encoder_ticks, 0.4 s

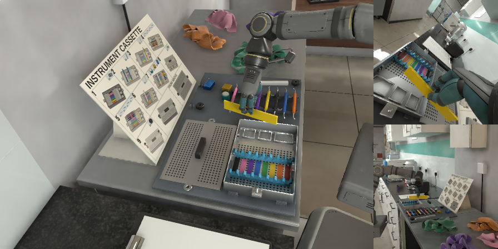R joints 123 -24 123 91 58 82 -103, 445 190 110, 0 0 -100, -4 100 0, 0, tips 12 32 104, 18 44 105, 3 44 105. Torso joints 479. Base. Camera 189 779 642, 48 -57 -67, -82 -56 -11
3452,1773,3448,3084,2709,2981,879,0,12,32,104,18,44,105,3,44,105,479,0,0,2048

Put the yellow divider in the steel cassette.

3384,1820,3463,3177,2659,2988,760,1,13,49,97,17,33,100,4,36,102,479,0,0,2048
